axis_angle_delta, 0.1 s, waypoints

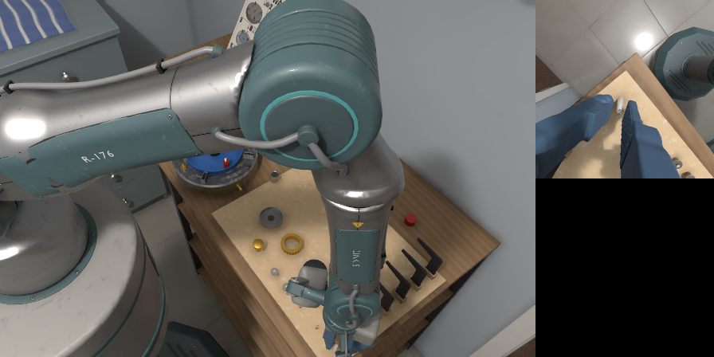R 338 -357 61, 0 0 -100, -42 91 0, 17. Camera 70 -460 893, 43 45 -78, 72 -69 -1

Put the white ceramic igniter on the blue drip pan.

position: 0.0 0.0 -0.8
